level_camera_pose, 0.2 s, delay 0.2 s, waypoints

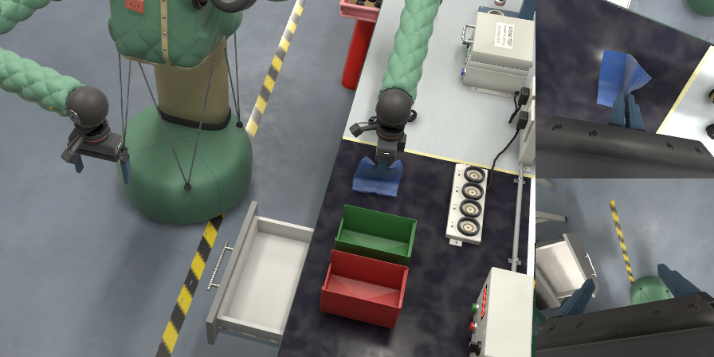R -367 1243 1117, 0 100 0, -96 0 27, 110. L 318 1365 1258, 0 100 1, 20 -1 98, 5. Camera 2172, 1 75 66, 100 -1 0
R408811529500600500404500527110 L579841565500600501520499598005

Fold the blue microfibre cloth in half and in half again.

L578849561500600500519500598006
